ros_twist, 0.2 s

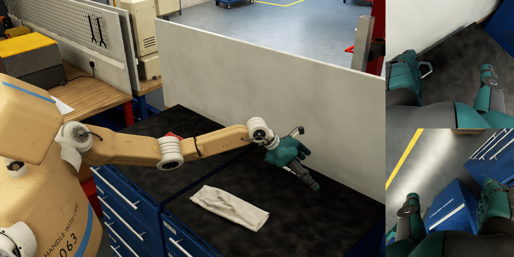R 660 -242 102, 0 0 -100, 0 100 0, 156, tips 0 -96 181, 43 93 184, 14 93 184, -14 93 184, -43 93 184. L 796 496 95, 68 5 -73, 13 -99 6, 156, tips 0 96 180, 43 -92 184, 14 -92 184, -14 -92 184, -43 -92 184. Camera 522 -673 1001, -10 85 -52, 99 7 -7

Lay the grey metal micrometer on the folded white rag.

right_twist: {linear: {x: 0.000, y: 0.000, z: 0.000}, angular: {x: 0.00, y: 0.00, z: 0.00}}
right_gripper: {position: 0.156}
right_thumb: {thumb_x: 0.000, thumb_y: 0.000, thumb_z: 0.000}
right_index: {index_x: 0.000, index_y: 0.000, index_z: 0.000}
right_middle: {middle_x: 0.000, middle_y: 0.000, middle_z: 0.000}
right_ring: {ring_x: 0.000, ring_y: 0.000, ring_z: 0.000}
right_little: {little_x: 0.000, little_y: 0.000, little_z: 0.000}
left_twist: {linear: {x: 0.121, y: 0.022, z: -0.018}, angular: {x: 0.18, y: -0.25, z: -0.21}}
left_gripper: {position: 0.156}
left_thumb: {thumb_x: 0.000, thumb_y: 0.000, thumb_z: 0.000}
left_index: {index_x: 0.000, index_y: 0.000, index_z: 0.000}
left_middle: {middle_x: 0.000, middle_y: 0.000, middle_z: 0.000}
left_ring: {ring_x: 0.000, ring_y: 0.000, ring_z: 0.000}
left_little: {little_x: 0.000, little_y: 0.000, little_z: 0.000}
